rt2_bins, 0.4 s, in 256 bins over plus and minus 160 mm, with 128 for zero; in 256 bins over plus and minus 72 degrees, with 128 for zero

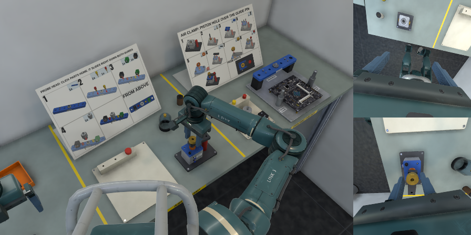R 439 -432 970, 0 0 -100, 98 19 0, 40. L 354 137 1202, 0 0 -100, 0 -100 0, 110. Base. Camera -74 -2 1860, 54 -37 -76, -57 -82 0

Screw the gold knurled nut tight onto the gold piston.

0 128 128 128 128 128 214 162 128 128 128 128 128 128 0 128 128 128
